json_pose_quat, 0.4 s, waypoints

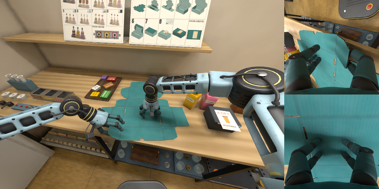R 469 -46 17, 0 0 -100, 0 100 0, 52, tips 19 -34 131, 19 34 131, -19 35 131, -19 -34 131. L 366 129 48, 0 -62 -79, 0 79 -62, 57, tips 19 37 131, 19 -36 131, -19 -36 131, -19 37 131. Base. Head 0 43. Camera 132 1 496, 73 0 -68, 0 -100 0
{"right": {"position": [0.469, -0.046, 0.017], "rotation": [0.000, 0.001, 1.000, -0.002], "gripper": 0.052, "thumb": [0.019, -0.034, 0.131], "index": [0.019, 0.034, 0.131], "middle": [-0.019, 0.035, 0.131], "ring": [-0.019, -0.034, 0.131]}, "left": {"position": [0.366, 0.129, 0.048], "rotation": [0.001, -0.001, -0.946, 0.325], "gripper": 0.057, "thumb": [0.019, 0.037, 0.131], "index": [0.019, -0.036, 0.131], "middle": [-0.019, -0.036, 0.131], "ring": [-0.019, 0.037, 0.131]}, "base": [0.000, 0.000, 0.000], "head": [-0.002, 0.750]}

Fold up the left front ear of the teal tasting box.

{"right": {"position": [0.469, -0.046, 0.005], "rotation": [-0.001, 0.002, 1.000, -0.003], "gripper": 0.055, "thumb": [0.019, -0.032, 0.131], "index": [0.019, 0.039, 0.132], "middle": [-0.019, 0.037, 0.132], "ring": [-0.019, -0.035, 0.132]}, "left": {"position": [0.367, 0.092, 0.073], "rotation": [0.002, -0.001, -0.945, 0.326], "thumb": [0.019, 0.037, 0.132]}}
